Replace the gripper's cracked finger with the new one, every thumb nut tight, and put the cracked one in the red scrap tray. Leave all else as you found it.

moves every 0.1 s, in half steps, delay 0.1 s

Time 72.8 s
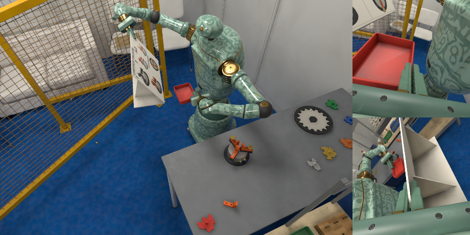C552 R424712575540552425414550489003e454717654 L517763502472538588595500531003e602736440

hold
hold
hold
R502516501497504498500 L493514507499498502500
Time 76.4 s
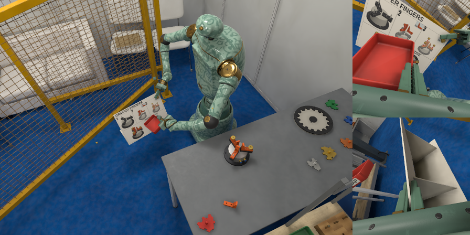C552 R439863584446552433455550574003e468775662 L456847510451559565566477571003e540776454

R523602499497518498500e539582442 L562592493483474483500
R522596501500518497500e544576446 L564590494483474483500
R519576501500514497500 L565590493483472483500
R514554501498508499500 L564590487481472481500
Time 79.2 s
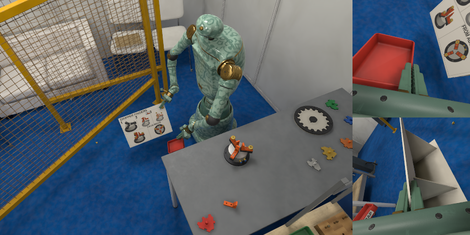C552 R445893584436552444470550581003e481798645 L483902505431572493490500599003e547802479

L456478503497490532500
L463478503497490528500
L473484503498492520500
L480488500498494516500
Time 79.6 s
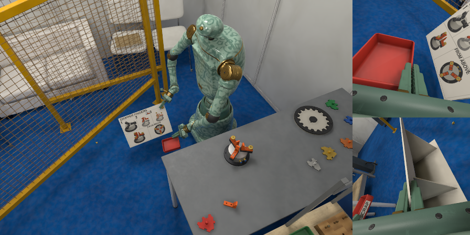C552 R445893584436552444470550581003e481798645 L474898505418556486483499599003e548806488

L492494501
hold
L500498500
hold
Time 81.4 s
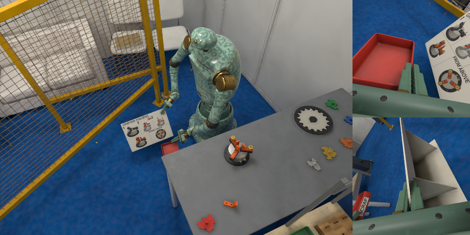C552 R446914585436553444470550581003e484819648 L472918506415550484480498598003e549828491

R498540499e499548512 L501544498e504550488
R502542501e500548510 L500544500e503550490
R502544501e500548507 L500544500e503550492
R501544498e501548506 L503546500e503550492
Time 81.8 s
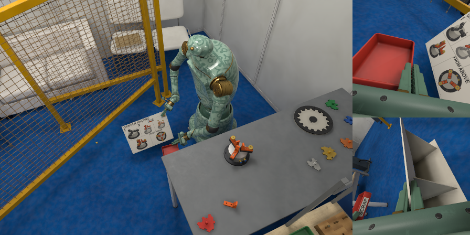C552 R446924585436553444470550581003e483829650 L472927506415550484480498598003e550839488

R500544500499500502500e500548507 L501546498e503550492
R500542500e500548507 L500544500e503550492
R500542500e500546507 L500542500e503548492
R500540500e501546506 L501542498e503548492
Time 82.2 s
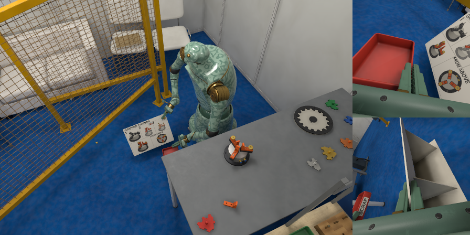C552 R446933585437553444471550581003e483840651 L472937506415551484480498598003e550850487

R501540498e501546506 L500542500e503548492
R500540500e501546506 L500544500e502548494
R501540498e500546503 L501542498e502548494
R498538499e500544503 L501540498e504546495
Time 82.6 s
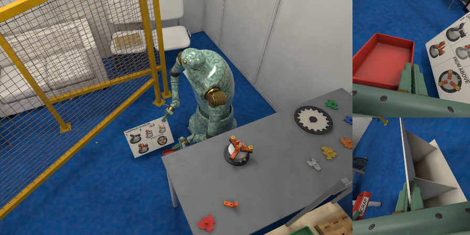C552 R446943585436553444471550581003e483850652 L472946506415551484480498598003e550860486

R498538499e502544504 L501540498e502546497
R498538499498500503500e502544504 L500540500e502546497
R500538500e504544505 L498538499499500502500e504546498
R498532499e504542508 L498534499e508544496
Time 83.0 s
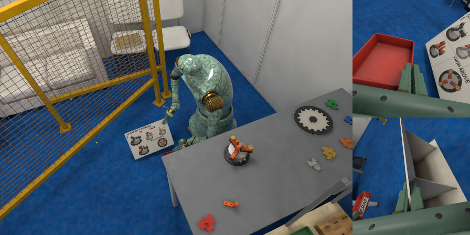C552 R446951584436553444470550581003e483859653 L472955506415550484480498598003e551870485

R497522500498500503500e503534512 L498524499e510540493
R496512499498500506500e505524506 L497514498e510526497
Re509512501 L497504498499500502500e506512502
R500496497
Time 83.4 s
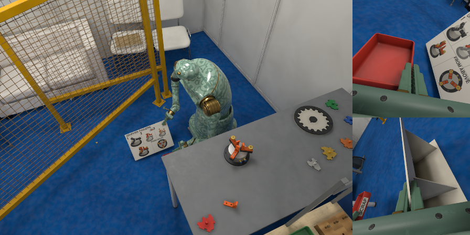C552 R445956584436552444470550581003e483866654 L471960505415550484481498598003e553877483

hold
hold
hold
L493486500498502506500
L483470500497506510500
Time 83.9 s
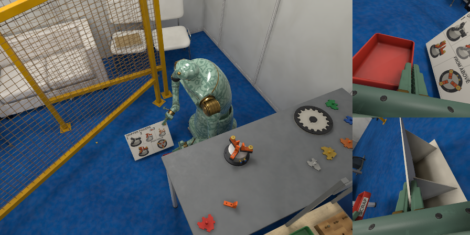C552 R445956584436552444470550581003e484866654 L471960506415550484480498598003e553878484

L473452500497510518500
L464438501497512525500
L456428500496514529500
L453422500497516532500
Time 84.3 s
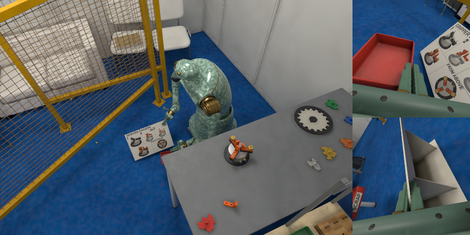C552 R445956584436553444470550581003e484866654 L466951506409539489487498599003e553877480

L457424501498516530500
L462432502497514528500
L471448499498510520500
L482464501498506513500
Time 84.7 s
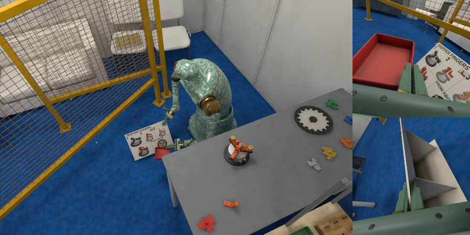C552 R445956584436553444470550581003e484866654 L457936506402520499498498600003e550875474

L492480501499504509500
hold
hold
hold
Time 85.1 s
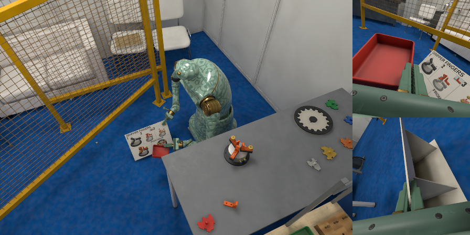C552 R445956584436553444470550581003e484866654 L455931506401513502502499600003e548874472

R495494514499502504500
R489492529501506506500
R482490549504510505500
R477486562506512505500 L500498500
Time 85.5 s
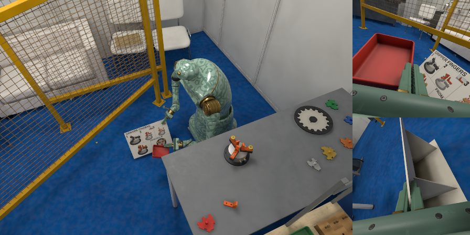C552 R444956588434553447472548583003e484866656 L455931506401513502502499600003e548874472

R472484576510514507500
R468484581510516507500
R468488585510516507500
R468488585510516507500
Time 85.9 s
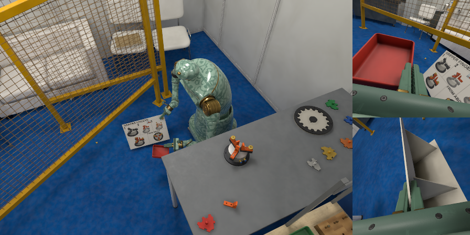C552 R438953604427555459481540589003e485861662 L455931506401513502502499600003e548874472

R471492585511516508500
R469494584511516508500
R471496580510514507500
R475496568508514506500
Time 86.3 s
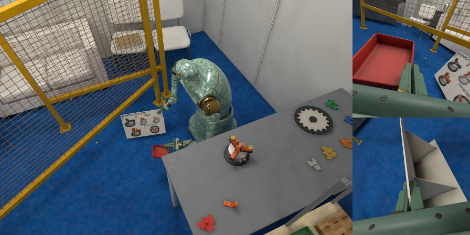C552 R432952622421556473491532594003e486857667 L455931506401513502502499600003e548874472

R482496551505510506500
R488496533504506505500
R493496517502502504500
R498496506502502504500
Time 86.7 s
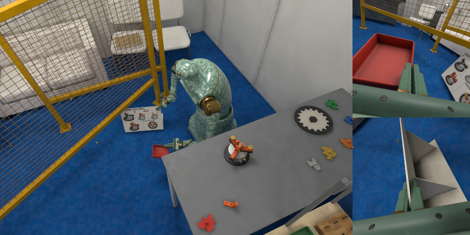C552 R428952632419556481496527596003e486855668 L455931506401513502502499600003e548874472

hold
hold
hold
B502501499
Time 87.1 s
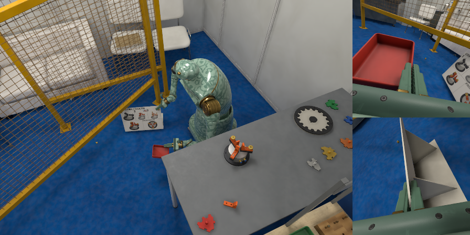C552 R428952632419556482497527596003e486855668 L455931506401513502502499600003e548874472

B505502497
B509504496
B512505495
B516507494
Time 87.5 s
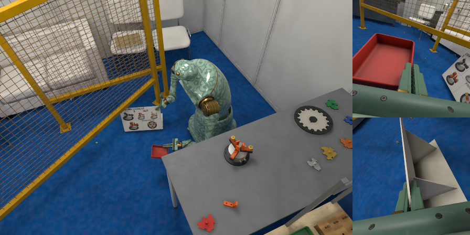C552 R427952631419556482497527596003e485855667 L452931505401513503503499600003e546874471

B519508493
B522509492
B524510491
B525511490
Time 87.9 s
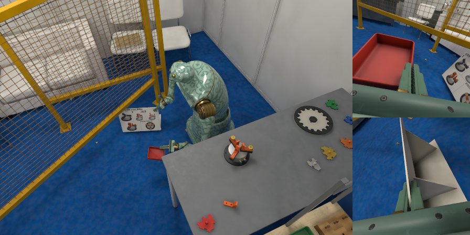C552 R422952628418556484499527596003e481855663 L444931501401513505505499600003e538874465

B526511490
B527511490
B527511490
B527511490
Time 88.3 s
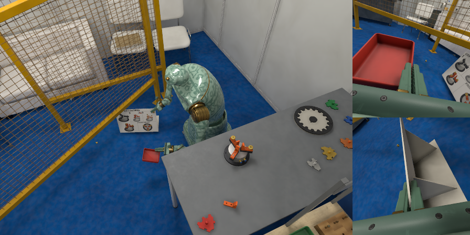C552 R415952624418556486502527596003e475855657 L434931496401513508508499600003e527874458

B525510491
B523510491
B520509492
B518507493
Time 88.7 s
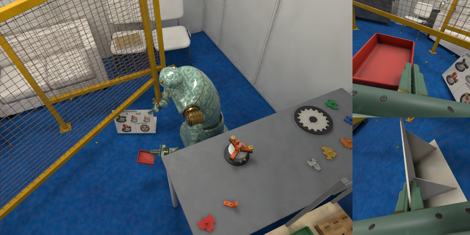C552 R409952620418556489505527596003e470855652 L424931492401513510510499599003e516874451

B515506495
B511505496
R500496500502500504500 B507503497
R500496500
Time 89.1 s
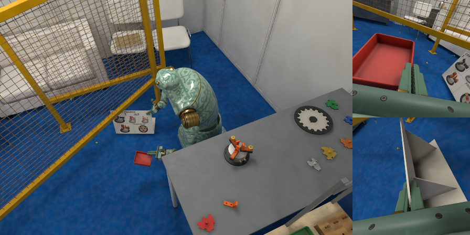C552 R405952618418556490506527596003e466855648 L419931490402513512512499599003e509874447

B502501499
hold
B502501500
B502501499
